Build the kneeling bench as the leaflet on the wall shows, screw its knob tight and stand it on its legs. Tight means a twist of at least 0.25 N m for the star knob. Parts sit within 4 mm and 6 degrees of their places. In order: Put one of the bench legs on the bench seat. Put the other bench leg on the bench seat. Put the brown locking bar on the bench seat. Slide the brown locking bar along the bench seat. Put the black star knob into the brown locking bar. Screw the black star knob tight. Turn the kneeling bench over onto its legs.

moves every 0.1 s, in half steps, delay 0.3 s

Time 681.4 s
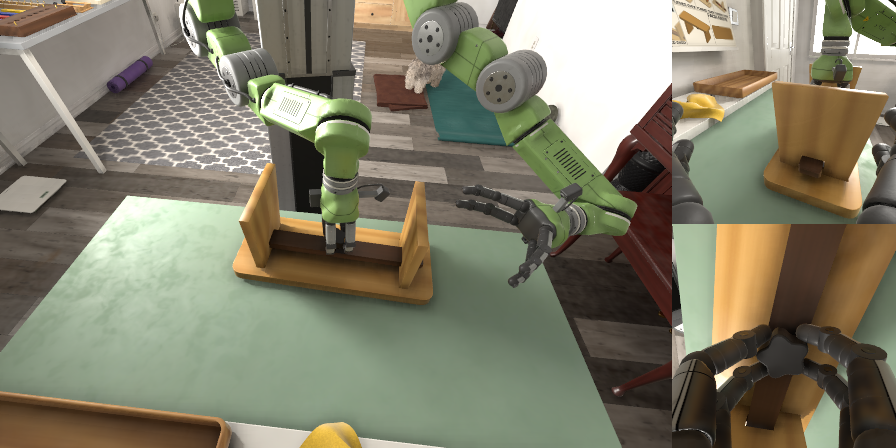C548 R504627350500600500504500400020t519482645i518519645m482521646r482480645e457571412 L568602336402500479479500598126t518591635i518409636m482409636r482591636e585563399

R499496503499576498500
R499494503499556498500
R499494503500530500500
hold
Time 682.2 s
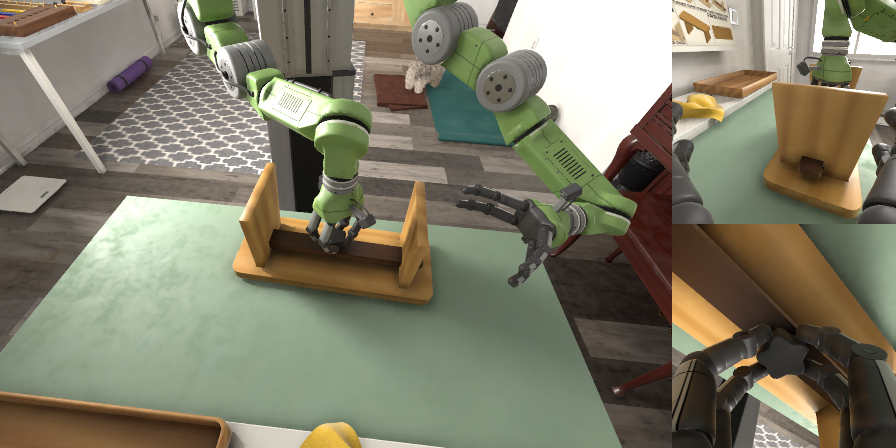C548 R504627350500600500422500438020t519482645i518518645m482522646r482480645e457567412 L568602336402500479479500598126t518591635i518409636m482409636r482591636e585563399

R499494503500510500500i501466481m501459476r501538477
R497494503499514498500i501467482m501459476r501538478e501506497
R497494503499518498500i501467481m501459476
R497494503500520500500m501459476r501538477e501506497
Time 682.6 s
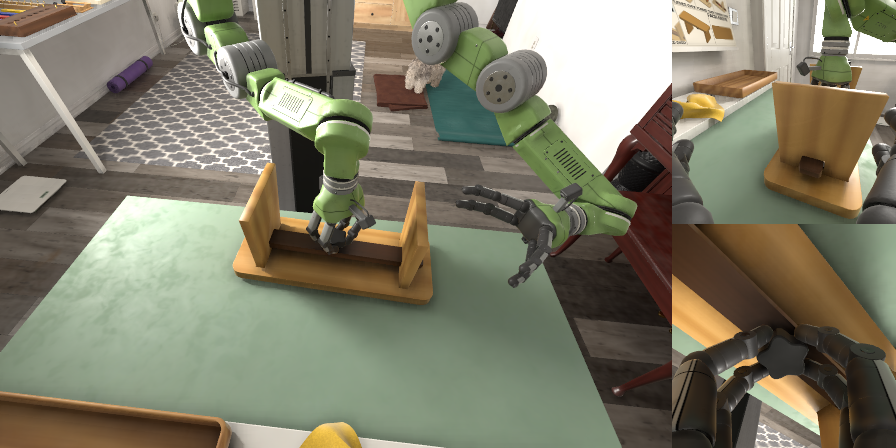C548 R504627350500600500420500439017t518484645i518517645m482521646r482481645e457567412 L568602336402500479479500598126t518591635i518409636m482409636r482591636e585563399

R499494503500522500500
R499494503500518500500e503508497 Le499500498
R498494501500512500500
R498494501500508500500t500523488i501467482m501459476r501537478
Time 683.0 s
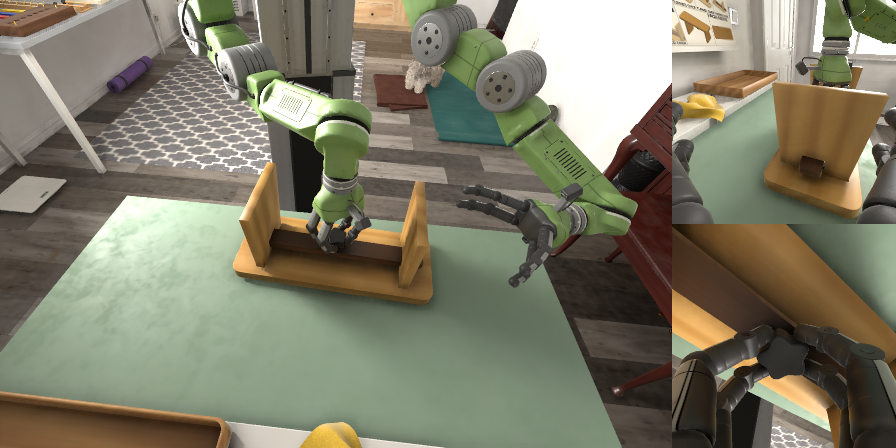C548 R504627351500600500414500449017t518484644i518517645m482521646r482481645e457569412 L568602336402500479479500598126t518591635i518409636m482409636r482591636e585563399

hold
hold
R498492501499508498500
R498492501499514498500e501508497 Le499498498
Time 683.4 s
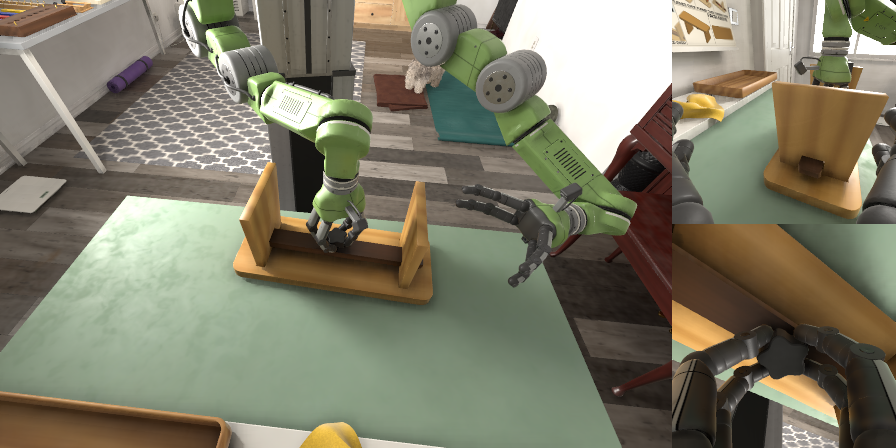C548 R504627351500600500411500455017t519484644i518517645m482521646r482481645e457570412 L568602336402500479479500598126t518591635i518409636m482409636r482591636e585563399

R498494501498520501500e501508497
R498494501498520501500
R497494503500520500500
R497494503499518498500
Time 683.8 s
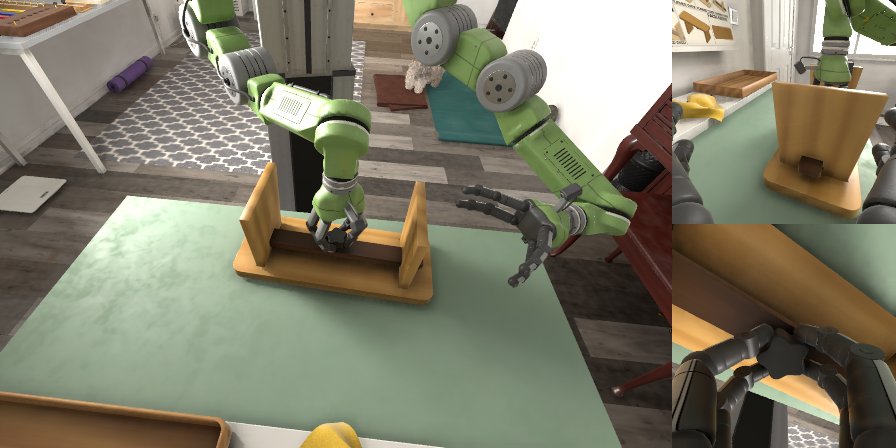C548 R504627350500600500408500460016t519484644i518516645m482521646r482481645e457570412 L568602336402500479479500598126t518591635i518409636m482409636r482591636e585563399

hold
R498494501500506500500
Rt499523489i501468483m501459476r501538478
hold
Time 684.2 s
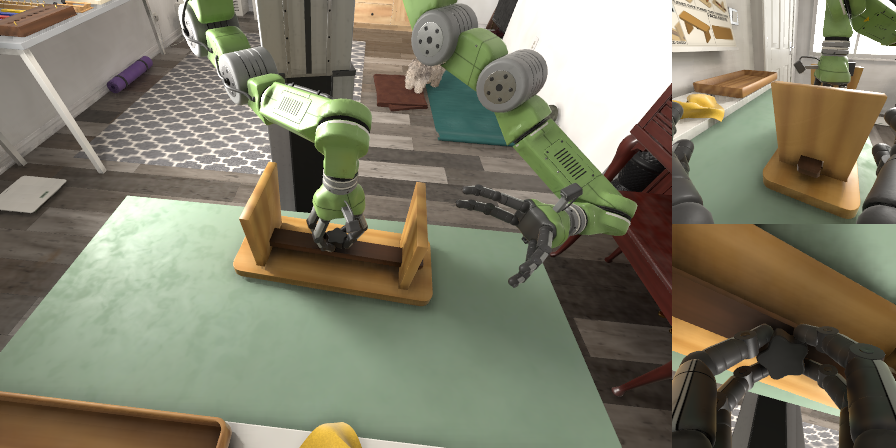C548 R504627351500600500404500471016t519484644i518516645m482521645r482481645e457571412 L568602336402500479479500598126t518591635i518409636m482409636r482591636e585562399

Ri501468483m501459476r501538478
Rt499517492i501475488m501467484r501530485
Rt500506498i500491497m500488496r500511496
Rt500499500i500501500m500500501r500499500
Rt500499500m500501500
Rt500499500i500501500m500501500r500499500
R497496503t500498500i500501500m500501499r500499500
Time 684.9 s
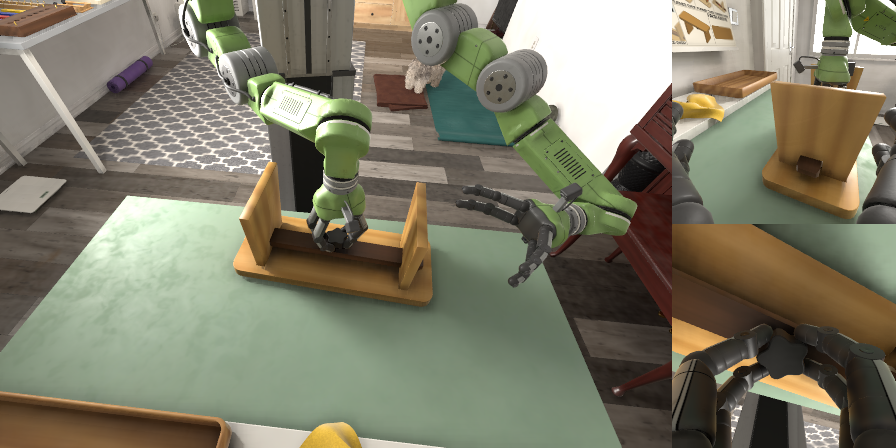C548 R504627350500600500404500471018t519483645i518517645m482522646r482480645e457570412 L568602336402500479479500598126t518591635i518409636m482409636r482591636e585563399

Rt500494500i500507500m500504499r500495500
Rt500487501i500516500m500512499r500487500
Rt500487501i500518500m500511500r500487501
Ri500511501m500506501r500492501
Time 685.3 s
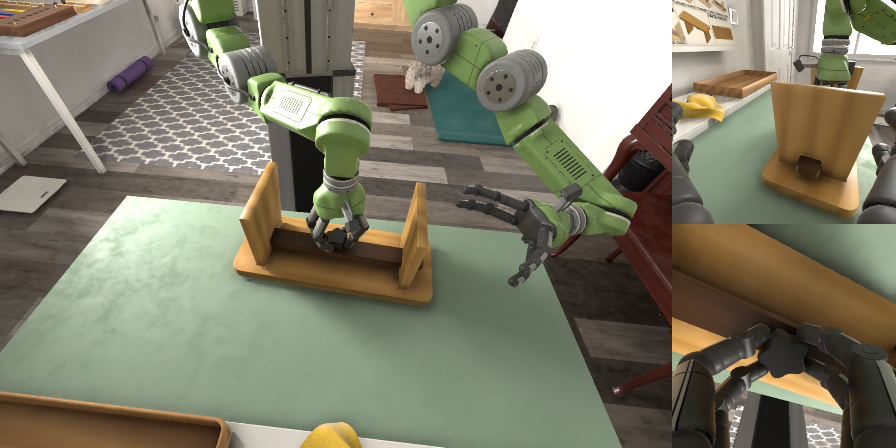C548 R504626350500600500404500472023t519480645i518520646m482525646r482477646e457570412 L568602336402500479479500598126t518591635i518409636m482409636r482591636e585563399

Rt499496501i500503501
hold
Rt500499500
hold
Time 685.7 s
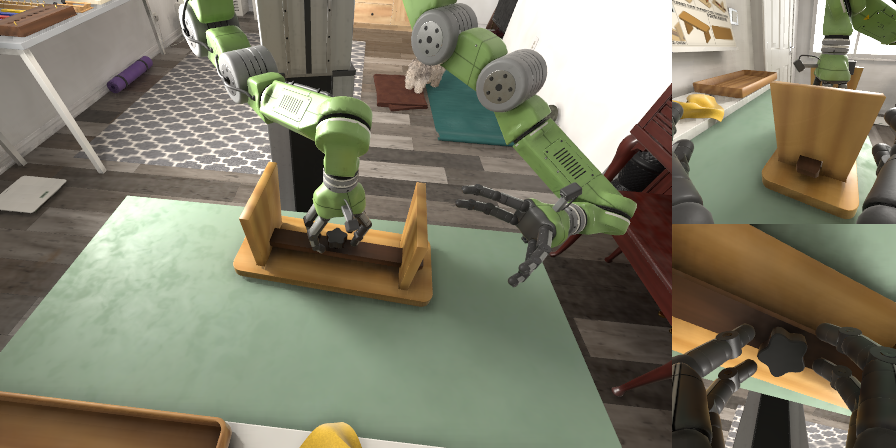C548 R504626350500600500404500472053t519467646i518536646m482535646r482465646e457570412 L568602336402500479479500598126t518591635i518409636m482409636r482591636e585563399

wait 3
R497502503
hold
hold
R498498501
hold
R498498501t500498500i500501500m500501500r500499500e501506497
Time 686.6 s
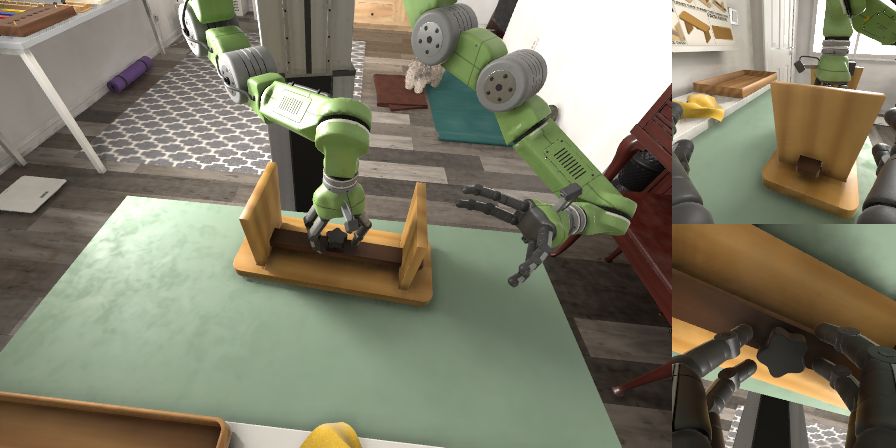C548 R504627351500600500404500473054t519465646i518535647m482535647r482465647e457570412 L568602336402500479479500598126t518591635i518409636m482409636r482591636e585563399

R498490501e501506497
R498482501499498498500t500497500i500503500m500503500r500497500e499504498
R498470501499498496500t500497500m500503500r500497500e499494498
R497460499499496496500i500503500m500503500r500497500e501496497 Le501498497
R494444491495492493500t500495500i500505500m500505500r500495500e500498494
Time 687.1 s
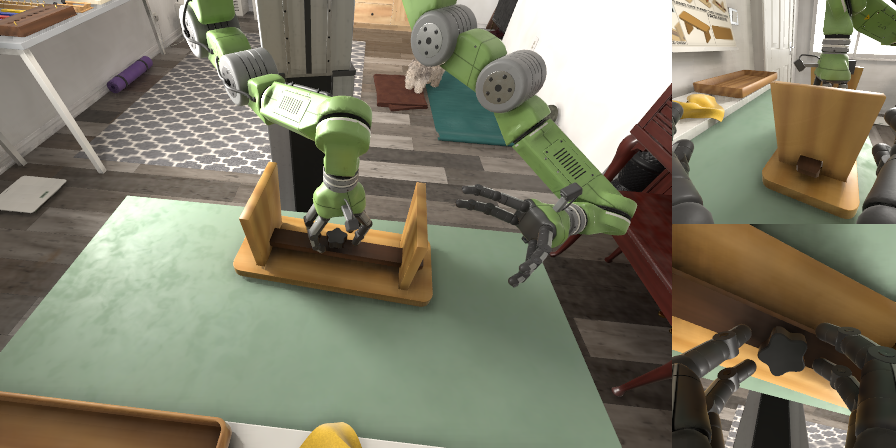C548 R504625350500600500404500472056t519464646i518536647m482536647r482464647e457571412 L568602336402500479479500598126t518591635i518409636m482409636r482591636e585563399

R491436482494488490500t500498500i500503500m500503500r500497500e499496492
R486428460492484486500t500493500i500507500m500507500r500493500e500486478
R480426439491480484500t500498500i500503500m500503500r500497500e501482465
R476440430489478483500t500493500i500507500m500507500r500493500e500490461 Le500500500
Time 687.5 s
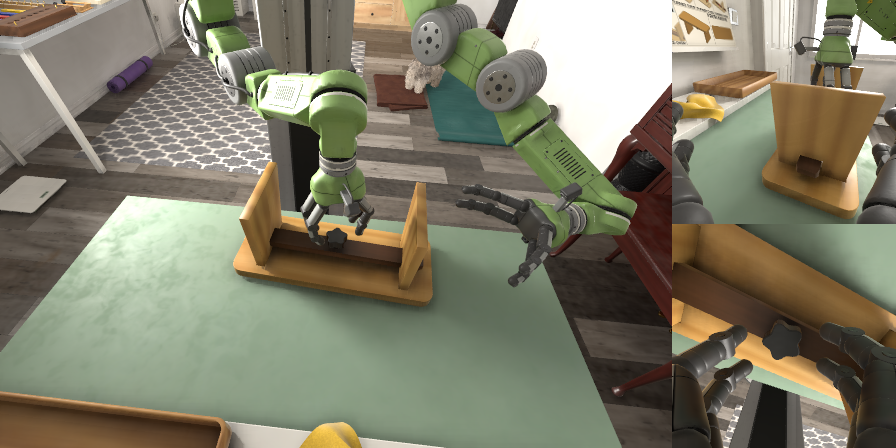C548 R504616349505600497405503468065t519459646i518540647m482540647r482460647e457570412 L568602336402500479479500598126t518591635i518409636m482409636r482591636e585563399

R474458431488476481500t500498500i500503500m500503500r500497500
R472474436487476477500t500493500i500507500m500507500r500493500
R465482439485474478500t500498500i500502500m500503500r500498500
R458486439485474478500t500493500i500507500m500507500r500493500
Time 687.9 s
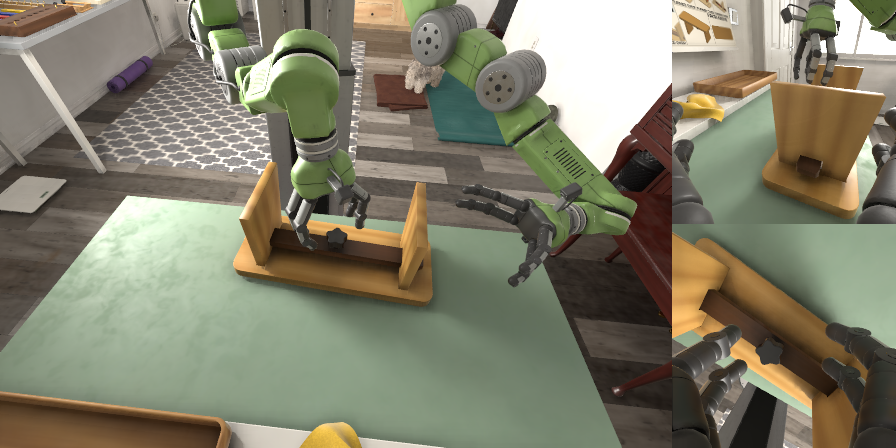C548 R501602336517598492412512453076t519454646i518546647m482546647r482454647e456568406 L568602336402500479479500598126t518591635i518409636m482409636r482591636e585563399

R452486439486474475500t500498500i500502500m500502500r500498500
R449490443486474475500t500493500i500507500m500507500r500493500
R449494447485474478500t500499500i500502500m500501500r500498500
R447494454485474478500t500494500i500506500m500506500r500494500
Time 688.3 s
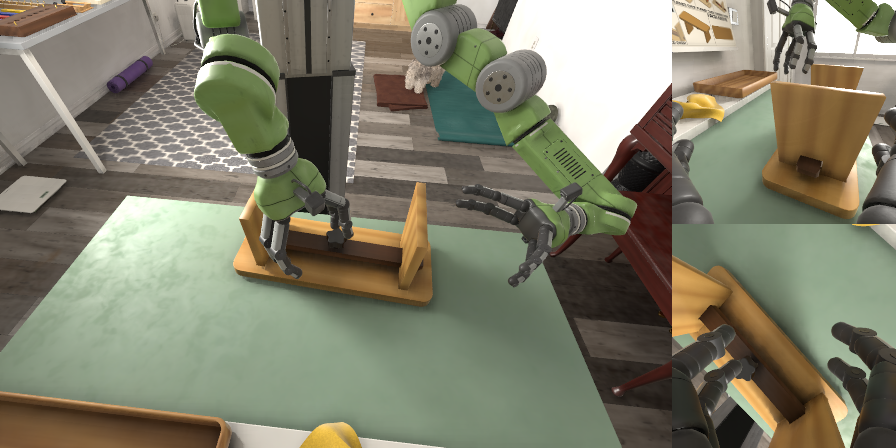C548 R494598322535593488426520436088t519448647i518552647m482552647r482448647e453569399 L568602336402500479479500598126t518591635i518409636m482409636r482591636e585563399

R448496462485474478500t500499500i500502500m500502500r500498500
R452498476485474478500t500494500i500507500m500507500r500493500
R456498487487474477500t500499500i500502500m500502500r500498500
R457498494487474477500t500494500i500506499m500506499r500494499e469510482 Le501498497
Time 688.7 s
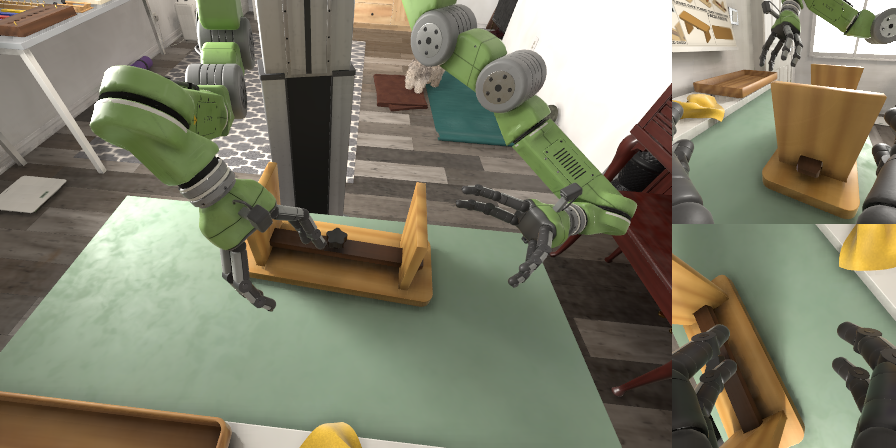C548 R484597311553584488444524421097t519443647i518557647m482556647r482444647e446570392 L568602336402500479479500598126t518591635i518409636m482409636r482591636e585563399

R459500499487474477500t500498500i500502499m500502499r500498499
R460502501487474477500t500493500i500507500m500507500r500493500
R460504501487474477500t500499500i500501500m500501500r500499500
R460504501487474477500t500495500i500505500m500505500r500495500
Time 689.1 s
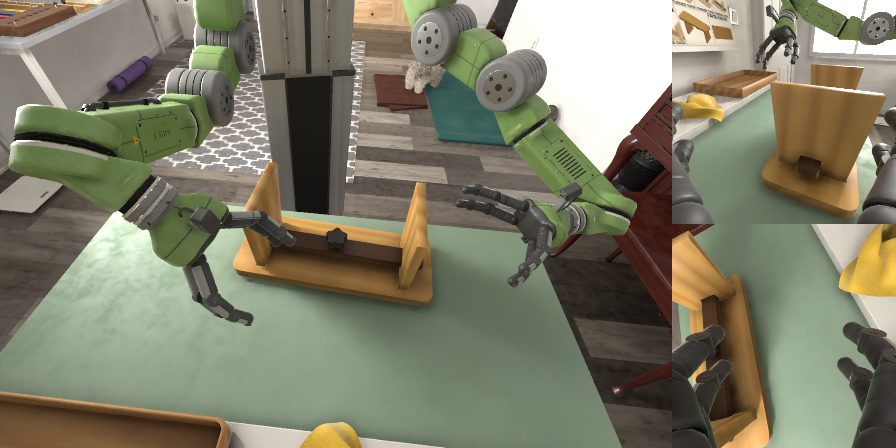C548 R475596308568573492465523409107t519438647i518561647m482561647r482439647e440571388 L568602336402500479479500598126t518591635i518409636m482409636r482591636e585563399

R458504504487474477500t500499500i500501500m500501500r500499500
R457504506487474477500t500493500i500507500m500507500r500493500
R457506506487472477500t500498500i500501500m500502500r500499500
R455508507487474477500t500494500i500506500m500506500r500494500
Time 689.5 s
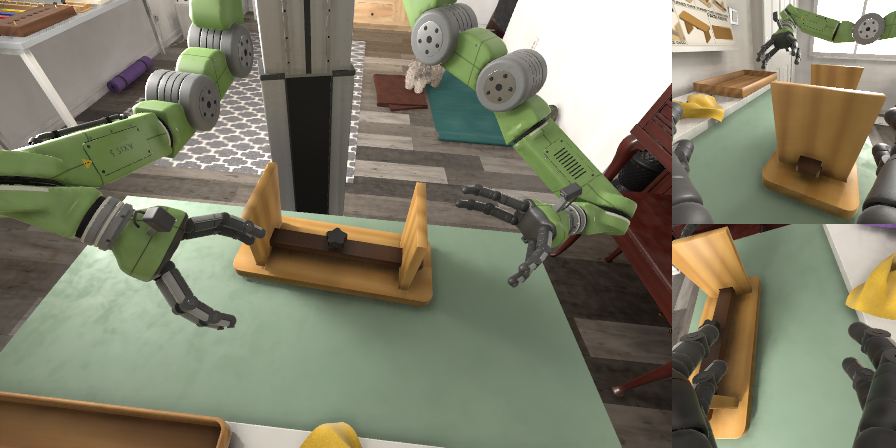C548 R467597308580560500487517402117t519433647i518566647m482566647r482434647e433571384 L568602336402500479479500598126t518591635i518409636m482409636r482591636e585562399

R455508507487476479500t500499500i500502500m500501500r500498500
R462508509489478483500t500494498i500507498m500506498r500493498
R471506507490482487500t499498500i500502500m500502500r500498500
R481504506494488490500t499493497i500507497m500507497r500493497
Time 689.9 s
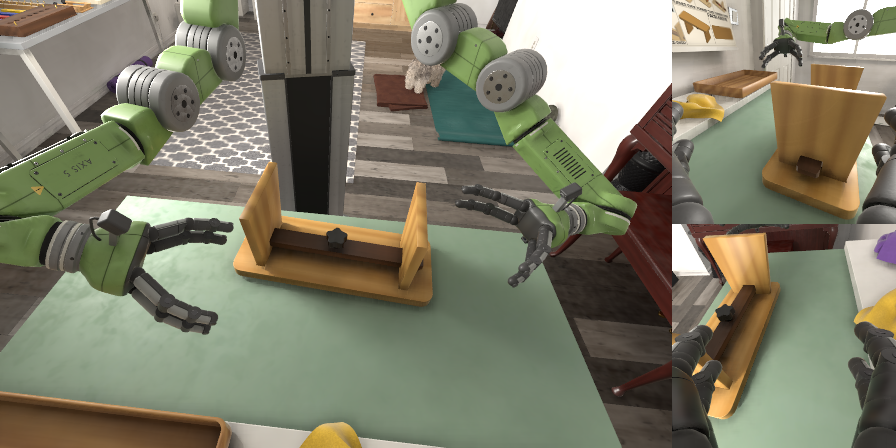C548 R458598309588545511508508401126t519427647i518572647m482572647r482428647e426567377 L568602336402500479479500598126t518591635i518409636m482409636r482591636e585562399

R487500505496494495500t500490494i500510494m500511494r500490494
Rt500489493i500510493m500511493r500490493
R500498504500498500500t500493495r500493495
hold
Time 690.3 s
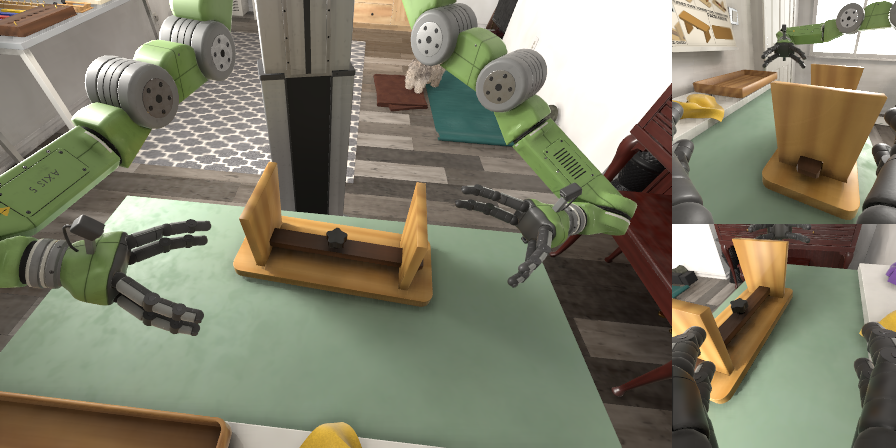C548 R452599310591537519520500402126t518422645i518578645m482578645r482422645e421561371 L568602336402500479479500598126t518591635i518409636m482409636r482591636e585562399

R501498502500500500500
R499498503
B500501499
B496507491
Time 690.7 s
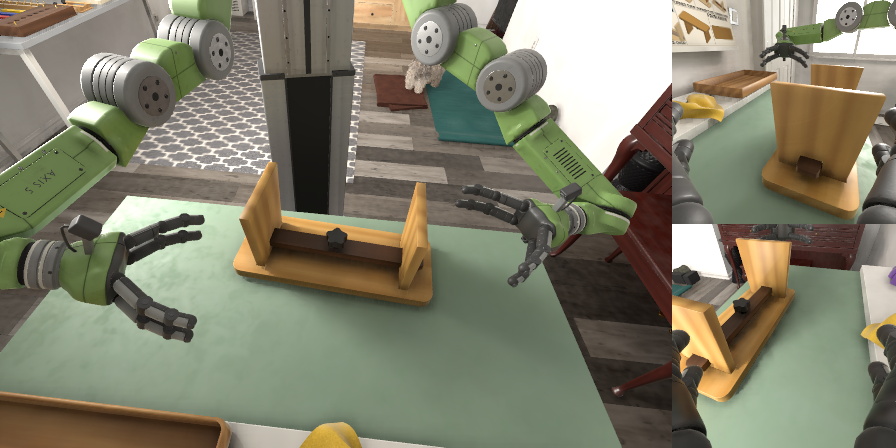C548 R452599311591537520521500402126t518413638i518586639m482587639r482414639e420560370 L568602336402500479479500598126t518591635i518409636m482409636r482591636e585562399

B489518477
B482530460
B476541447
B472549438
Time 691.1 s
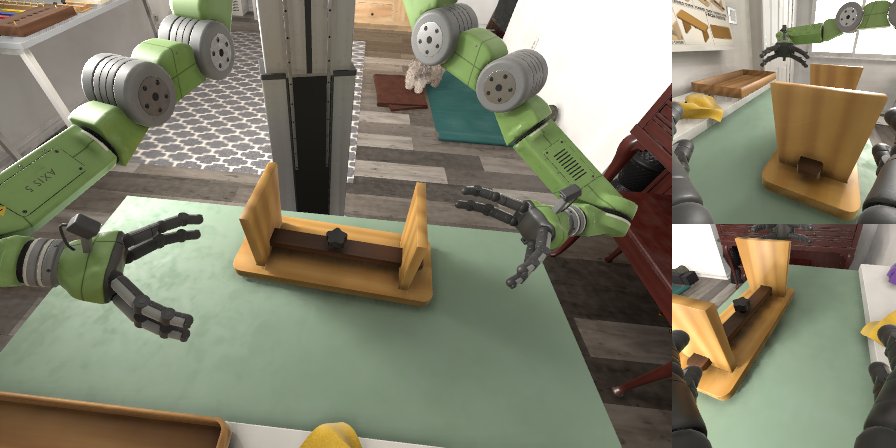C548 R451600311591537519520500402126t518413638i518586639m482587639r482414639e421560371 L567602336402500479479500598126t518591635i518409636m482409636r482591636e586562399

B470553433
B471553433
B473549437
B478541447
